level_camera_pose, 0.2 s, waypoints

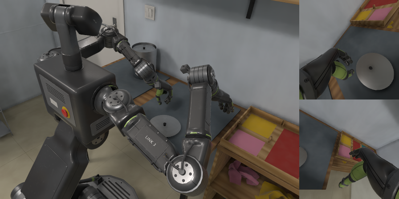R 247 542 668, 0 100 0, 85 0 52, 96, tips 15 -12 123, 21 106 124, 4 106 125, -13 107 122, -28 104 102. L 85 680 919, 0 100 0, -90 0 -43, 19, tips 15 -30 124, 24 -64 126, 6 -64 125, -10 -40 66, -21 -39 59. Base. Camera 1611, 1 59 81, 100 -2 0
R562635417500600500585500552096t500500500i500500500m500500500r500500500l500500500 L521670480500600500410500457019t500500500i500500500m500500500r500500500l500500500 B500500500

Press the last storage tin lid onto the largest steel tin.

L524677471500600500410500457019l501500500
